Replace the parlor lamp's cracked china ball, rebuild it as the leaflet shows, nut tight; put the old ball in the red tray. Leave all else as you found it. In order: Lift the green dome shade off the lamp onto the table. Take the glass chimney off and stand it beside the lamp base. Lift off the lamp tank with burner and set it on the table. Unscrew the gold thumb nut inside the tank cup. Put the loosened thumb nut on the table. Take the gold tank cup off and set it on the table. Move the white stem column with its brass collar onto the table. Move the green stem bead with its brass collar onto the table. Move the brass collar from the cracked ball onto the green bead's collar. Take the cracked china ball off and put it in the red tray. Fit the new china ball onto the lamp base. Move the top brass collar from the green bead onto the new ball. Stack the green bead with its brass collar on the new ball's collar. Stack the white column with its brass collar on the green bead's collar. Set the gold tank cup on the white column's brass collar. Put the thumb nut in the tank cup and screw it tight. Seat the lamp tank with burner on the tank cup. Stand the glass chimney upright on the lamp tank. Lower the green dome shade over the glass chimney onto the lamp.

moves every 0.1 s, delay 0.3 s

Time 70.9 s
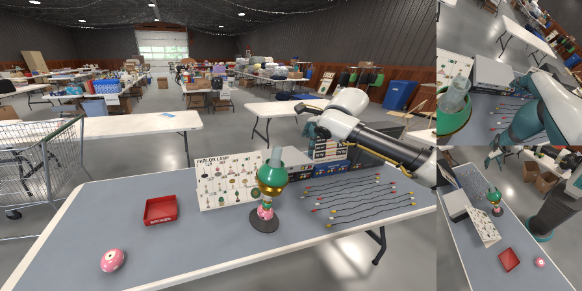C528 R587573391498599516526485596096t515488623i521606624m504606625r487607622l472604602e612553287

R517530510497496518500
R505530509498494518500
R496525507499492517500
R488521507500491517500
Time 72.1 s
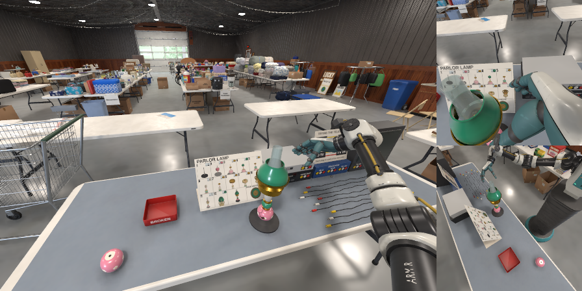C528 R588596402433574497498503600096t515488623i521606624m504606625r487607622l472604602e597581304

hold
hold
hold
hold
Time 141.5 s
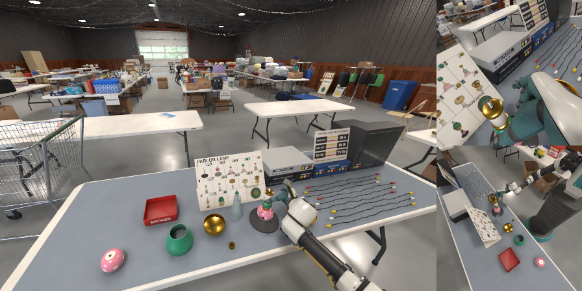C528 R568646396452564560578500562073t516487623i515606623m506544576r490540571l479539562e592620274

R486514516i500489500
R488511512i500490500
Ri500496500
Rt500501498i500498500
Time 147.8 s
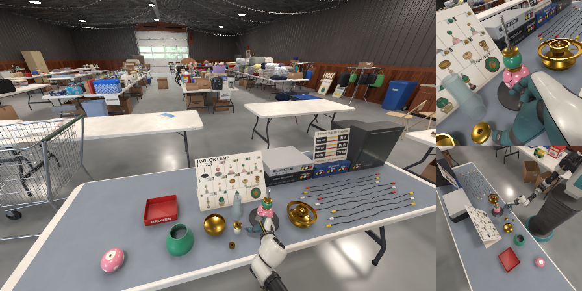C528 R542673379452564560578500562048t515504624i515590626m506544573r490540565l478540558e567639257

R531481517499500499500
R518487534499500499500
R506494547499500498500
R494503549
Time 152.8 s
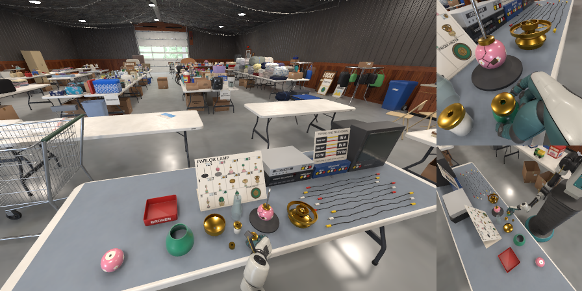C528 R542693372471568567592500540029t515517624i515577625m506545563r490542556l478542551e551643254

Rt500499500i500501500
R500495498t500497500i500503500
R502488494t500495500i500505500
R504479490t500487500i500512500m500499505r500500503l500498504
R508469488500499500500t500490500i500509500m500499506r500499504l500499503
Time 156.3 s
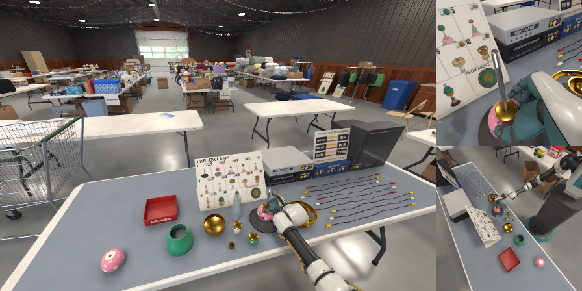C528 R563672402448577538560500580034t515513625i515580626m506544574r490540566l479540559e575627283

Rt500500499i500495499
Rt501505499i501489498m500500498r500500498l500500498
Rt501510497i502484496m500500497r500500497
Rt501512498m500500497l501500497
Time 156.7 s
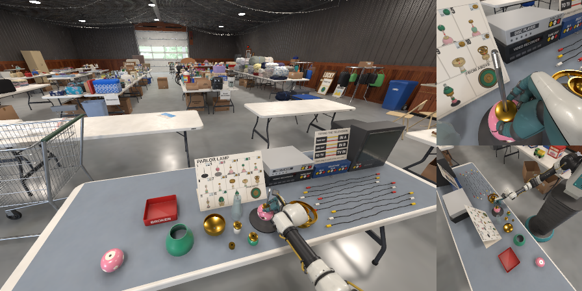C528 R563672402448577538560500580025t515519625i515574626m506544574r490540566l479540559e575627283

Rt501514497i502483496m500500497r500500497
Rm500500497r500500497l501501498
Rm500500497l500500498
Rm500500497r500500497l500500498
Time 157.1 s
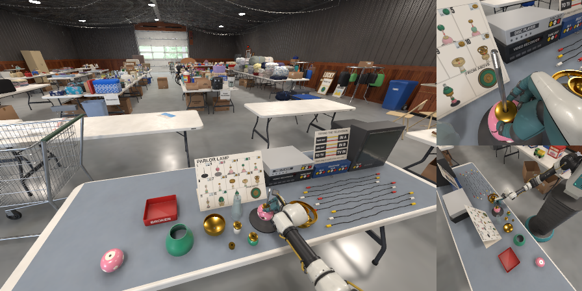C528 R563672402448577538560500580024t515519624i515572625m506544571r490540563l479540557e575627283

hold
R500496499m500500497r500501497l500501498
R499488499
R499477499m500500497r500501498l500501498
R500462499
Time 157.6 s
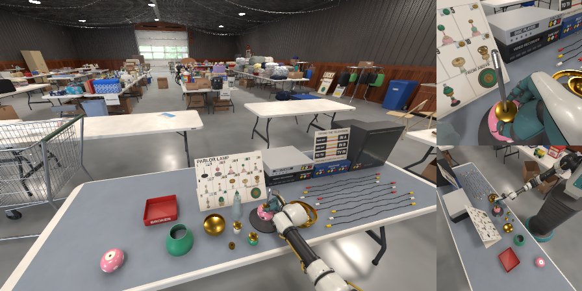C528 R563672402448577538560500580023t515520624i515572625m506544566r490540559l479540554e575627283

R500450499
R499442498t502514498m500501499r500501499l500501499
R499440499
R499440499
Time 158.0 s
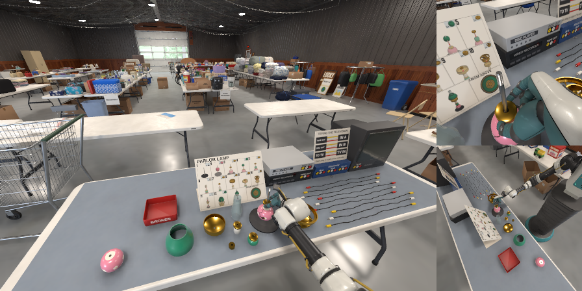C528 R563662403449577539560500580023t514519624i515571625m506544563r490541557l478541551e578625283

R498445497i501485497r500502499
R494455492
R490470485
R482491475
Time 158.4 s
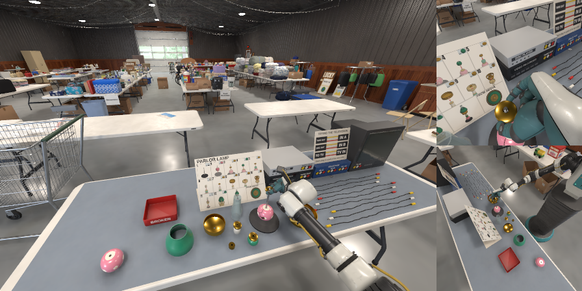C528 R563639402449577539560500580024t515519624i515571625m506545562r490542556l478542551e589617284

R477509468500499500500
R475527466
R478538469
R481546473
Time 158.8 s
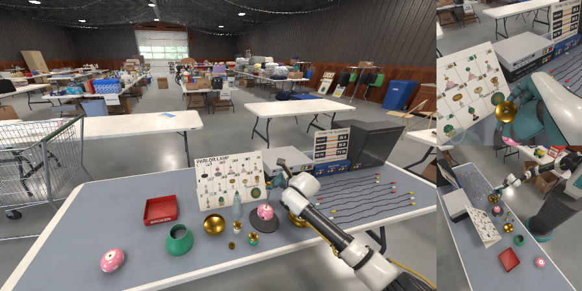C528 R559631396449577539560500580024t515519624i514571625m506545562r490544555l478542551e596610283

R483549476
R484550478
R483551477
R484550477
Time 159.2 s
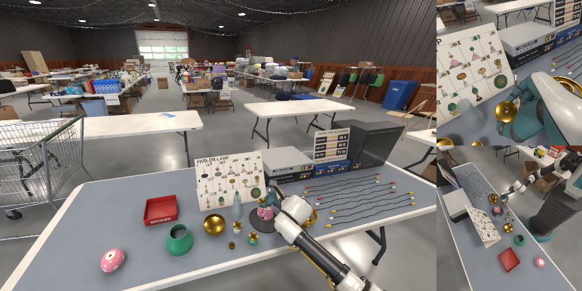C528 R551646384448577538560500580024t515519624i514571625m506545562r490544555l478542551e593619273

R485549479
R489546485
R493542491
R497531497
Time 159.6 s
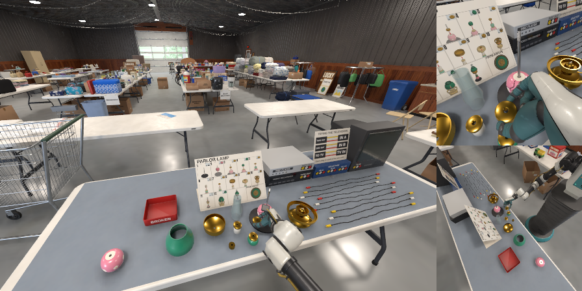C528 R545664377448577538559500580024t515519624i514571625m506545562r490544555l478542551e580632261

R499520499
R499509500
hold
hold
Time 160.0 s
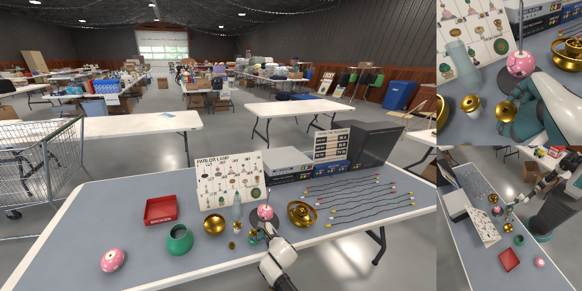C528 R543682373448577538559500581024t515519624i514571625m506545562r490544555l478542551e571637256

hold
hold
hold
R500499501
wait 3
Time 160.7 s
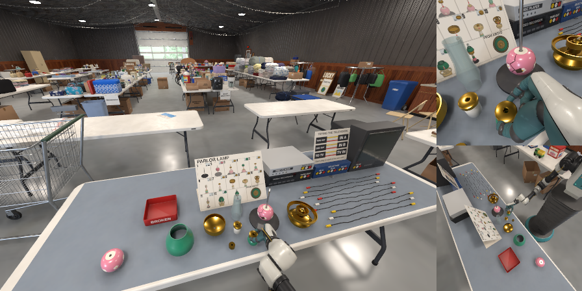C528 R543684373448577538559500580024t515519624i514571625m506545562r490544555l478542551e570638256

R500498500t500507499i501492499
Rt499500500i500499500
R500497499t500498500i500502500
R501496498t500496500i500504500
R503490496t501490500i501512500m500499503r500499502l500499501
R507483495t501489500i501513500m500499507r500496504l501497503
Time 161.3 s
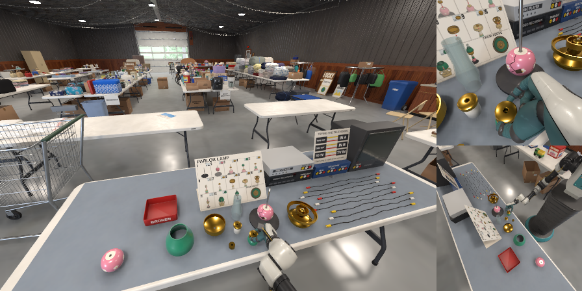C528 R543683373448577538559500580026t514517624i514572626m506545562r490544555l478542551e570637256

R513476495500501500500t501494500m500499508r500499505l500499504
R517472500500502500500t500499500m500499507r500499503l500499503
R521473512500505500500m500500505r500500506l501499506
R523476526500508500500i500499500
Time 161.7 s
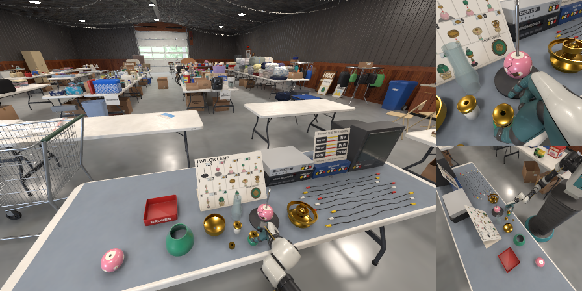C528 R545680372448577538559500580039t515509624i515582626m506544566r490542557l478541552e574636255

R526481537500510500500r500499504
R527485541500511499500m500500501
R527492541500511499500
R525499537500511500500
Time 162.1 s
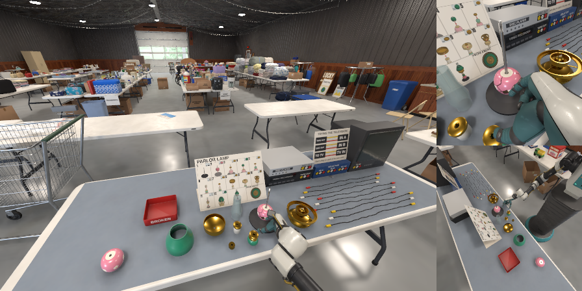C528 R554670378451576542566500575042t515508624i515586626m506543574r490541565l479539559e582631259

R520504529500509500500
R513505520500506500500
R506503510500503499500
hold
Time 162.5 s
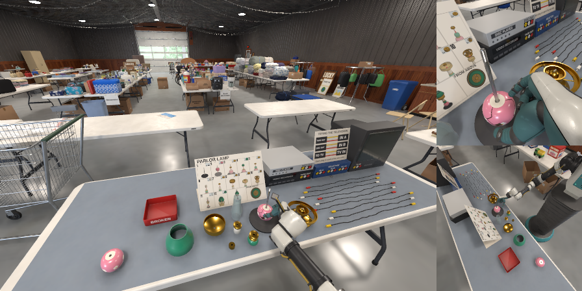C528 R565668393458576548576501565041t515508624i515585626m506543574r490540566l479539559e580629272

hold
hold
hold
hold
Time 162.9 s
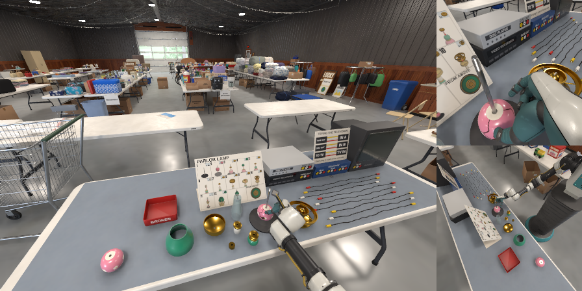C528 R568669397460577550578500562041t515508624i515585626m506543574r490540566l479539559e576630277

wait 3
Ri500501500m500500501
Rt500495500i501507500m499501511r500499505l500500501
Rt500488500i503514500m498510531r499502527l501498514
Rt500483499i505517499m498538546r497527550l499510538
Rt500485499i505512499m498559537r496558548l493541546
Ri503506498m500544518r498558527l491562528
Rm501525501r501535506l494553504
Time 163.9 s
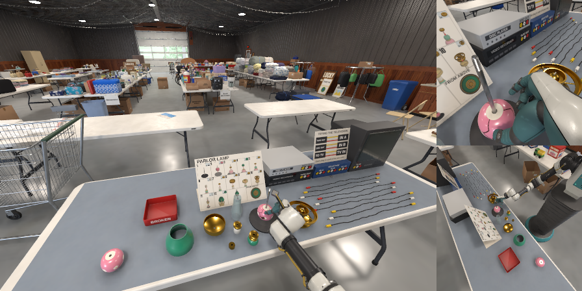C528 R568669397460577550578500562051t515503625i516593626m506544589r490538575l479537563e576630277

Rm500511499r501516498l499524494
Rr500509498l501510495
hold
R498502500l500503499
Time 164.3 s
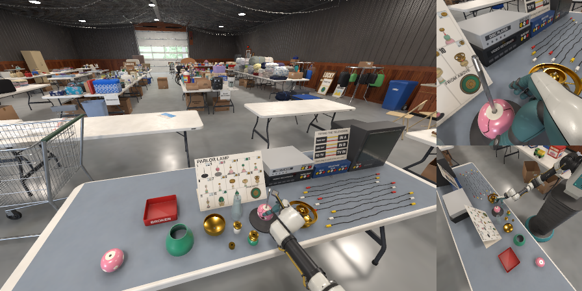C528 R567669397460577550578500562096t515488623i521602625m504599626r487598623l471595607e576630277

R496509502
R493517506
R490523511
R488523513
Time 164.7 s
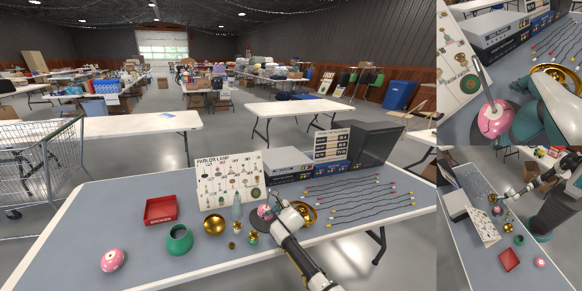C528 R567670397460577550578500562096t515488623i521601626m504606625r487607621l472604602e576630277

R489519511
R492511507
hold
hold
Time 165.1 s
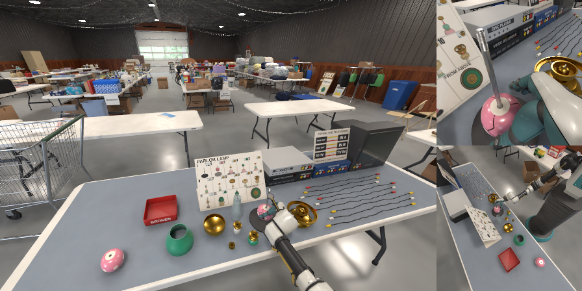C528 R564678401460577550578500562096t515488623i521601626m504606625r487607621l472604602e567632281

hold
R500498499
hold
hold
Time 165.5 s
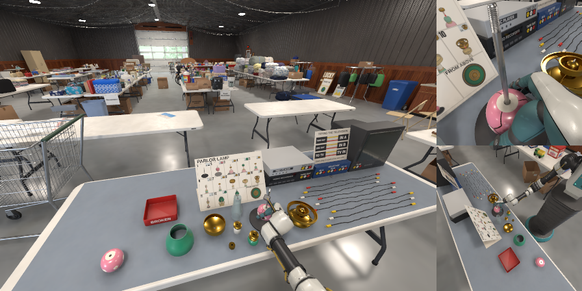C528 R562681403460577550578500562096t515488623i521601626m504606625r487607621l472604602e563632283

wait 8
Rt500506501i501500500m500496500r500496500l500498501
Rt500510501i500498500m500495500r500495500l500497502
Rt500509501m500495500r500495500
Rt500507500m500495500r500495500
Rt500506500i500507498m500495500r500495500l500497502
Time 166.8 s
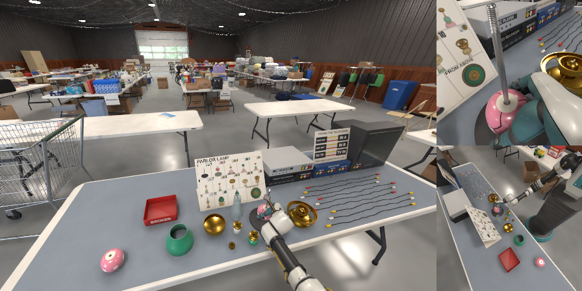C528 R563681403460577550578500562096t515492624i521600626m504604625r487604621l472603603e563632284

Rt500502500m500495500r500495500l500496502
Rm500495500r500495500
Rm500495500r500495500l500498501
Rm500495500r500494500l500498501
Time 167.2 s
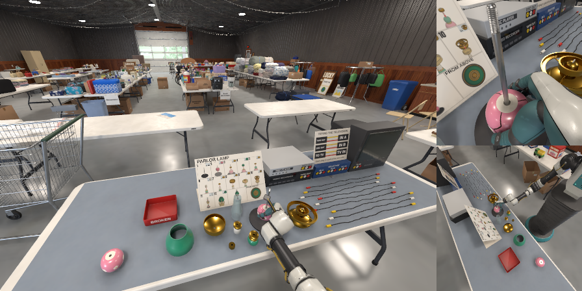C528 R563681403460577550578500562083t515500624i521599626m504598625r488598621l472600605e563632284

Rt500506500i500499500m500499500r500501500
Rt500515500i500495501m500497500r500502500
Rt501524500i500491502m500495500
Rt501525499i500492502m500492500
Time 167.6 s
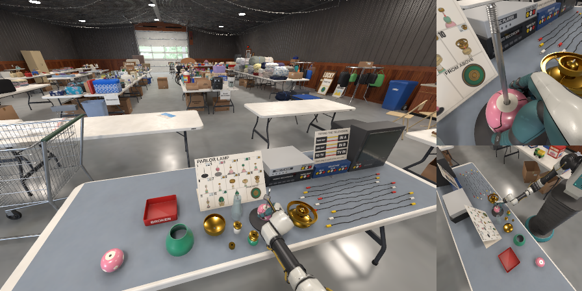C528 R563681403460577550578500562084t515500624i521603625m504594625r488591621l472596606e563632284

Rt501526499i500492502m500491500r500499500l501498501
hold
hold
R500487500
R500474499
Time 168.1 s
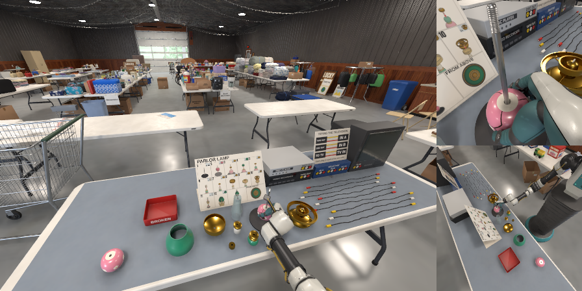C528 R563681403460577550578500562077t515503624i521597627m504594625r488593621l472595607e563632284

R500456500501500500500
R500445499
R500436499
R500433499
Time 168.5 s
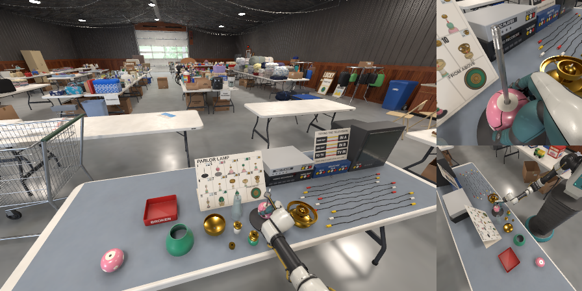C528 R563676403460577550578501562077t515504625i521597627m503594625r488593621l473594608e565632283

R500433499
R500432499
R500433499m501490499
R500436499
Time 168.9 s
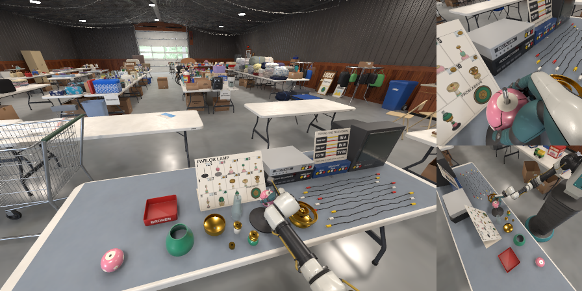C528 R563653403460576550578500562077t515504625i521597627m503594625r487593621l473594608e574628283

R498446499
R495459499
R489478500t501524498r500496500
R483494500
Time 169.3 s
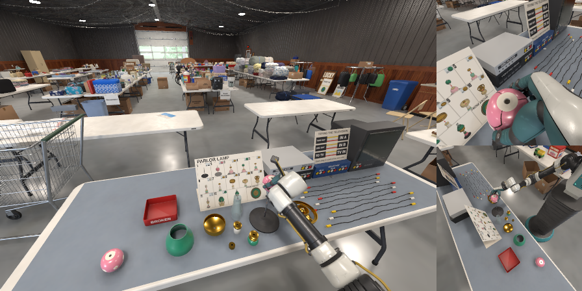C528 R563629403460576550578500562077t515504625i521597627m503595625r487593621l473594608e582621288

R474510501
R467520501i499493501r500499500
R459530502
R455536502
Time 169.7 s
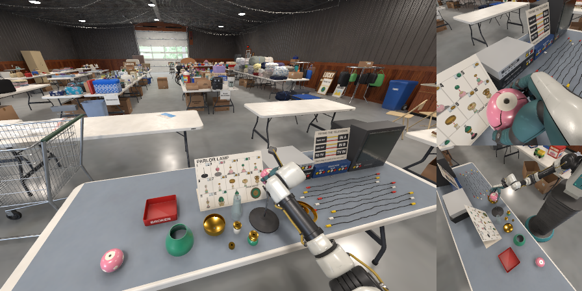C528 R559623403460577550578500562077t515504625i521597627m503595625r487592621l473594608e579619292

R452539502m501488500r500497501
R453539501
R453539501
R454540501
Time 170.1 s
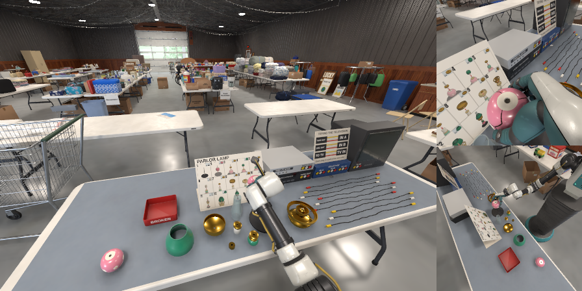C528 R542636404460577550578500562076t515505625i520598627m503596625r487593621l473594608e560629291

R455538501
R457535501
R464538499t496521499i499491502
R474531500m500493500
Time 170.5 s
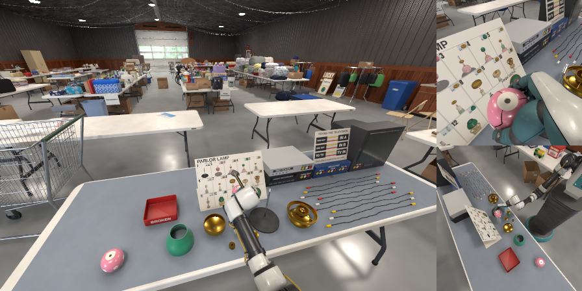C528 R525651406460576551578500562076t517506625i521598626m504596625r487593622l473594608e541634288

R487525499t498521499m500499500r500501500
R496518499
R500503501t501519496i500487499m500493499r500498500l500494502
Rt500512496i500489498m500491499l500491502
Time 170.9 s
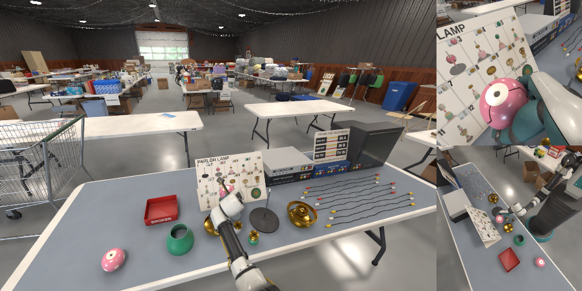C528 R512661407460576551578499562070t516508624i522600626m504586625r487590622l473594608e530634289

R499497497t498496501i501510497m500496500r500497499l500497501
Rt499493503i500506498m500496500r500496500l500496500
Rt499493503i500501499m500496501r500495500l500496500
Rt500499501i500497499r500495500l500496500
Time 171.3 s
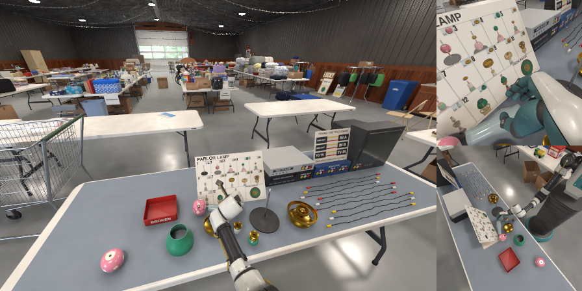C528 R511664406460577550578500562031t516535621i521581627m504579625r487589622l473586610e528633288

Rt500501500i500495500m500496500r500495500l500497500
Rt500502500i500495500m500495500r500495500l500497500
Ri500494500m500495500r500495500l500497500
Rt500497500i500495500m500495500r500495500l500497500
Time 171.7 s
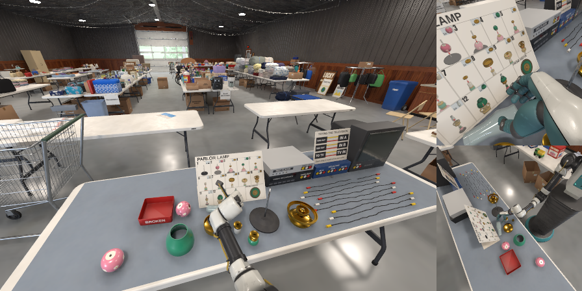C528 R511664406460577550578500562039t515527624i521587625m504576625r487584622l473583610e528634288

Rt500496500i500495500m500495500r500495500l500497500
Ri500495500m500495500r500495500l500497500
Rt500498500i500495500m500495500r500495500l500497500
Rt500498500i500495500m500495500r500495500l500497500
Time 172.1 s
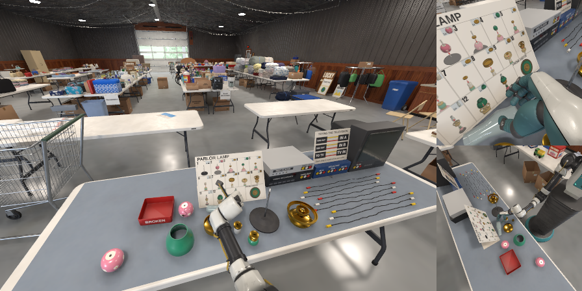C528 R512664406460577550578500562033t515527624i521580625m504569625r487577622l473579610e528634288

Ri500495500m500495500r500495500l500497500
Ri500495500m500495500r500494500l500497500
Rt500499500i500496500m500495500r500494500l500496500
Ri500496500m500495500r500494500l500496500
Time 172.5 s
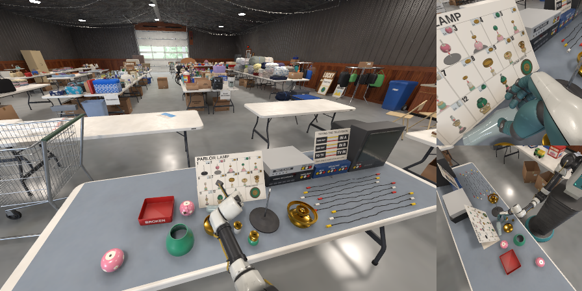C528 R512664406460577550578500562029t515524624i521573625m504563625r487571622l473575610e528634288

Ri500496500m500495500r500494500l500496500
Ri500496500m500495500r500494500l500495500
Ri500495500m500495500r500494500l500495500
Ri500495500r500494500l500494500
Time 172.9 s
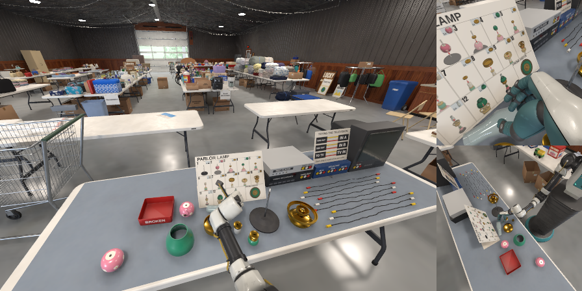C528 R512664406460577550578500562025t515523624i521568625m504556626r487563622l473570610e528634288

Ri500495500r500494500l500494500
Ri500495500r500494500l500494500
Ri500495500l500494500
Ri500495500l500494500
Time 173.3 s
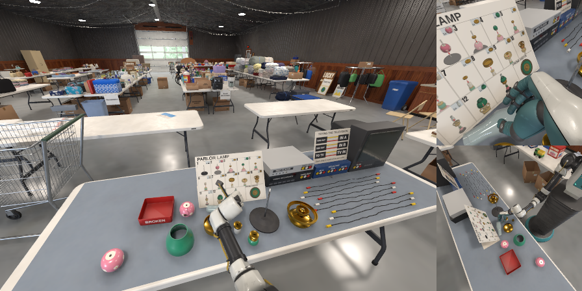C528 R512664406460577550578500562019t515522624i521562625m504551626r487555622l472564610e528634288

Ri500495500l500494500
Ri500495500
Rt500506500i500498500m500499500
Rt501515497i500495497m500497498
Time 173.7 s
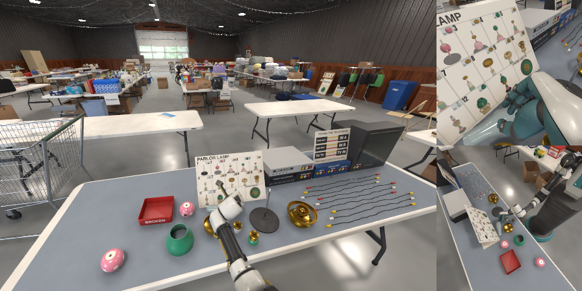C528 R512664406460577550578500562016t515522624i521557625m504551626r487551622l472557610e528634288

Rt500508500i500497500m499500500
Rt500506501
hold
Rt500505501 B501501501
